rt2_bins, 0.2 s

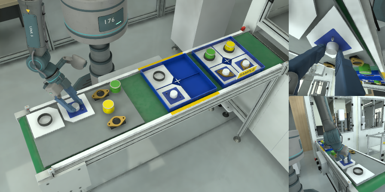R 425 -354 37, 48 30 -82, -47 88 4, 32. Camera 1166 -608 1030, -48 40 -78, 60 80 4

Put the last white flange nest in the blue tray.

0 128 128 135 128 128 128 198
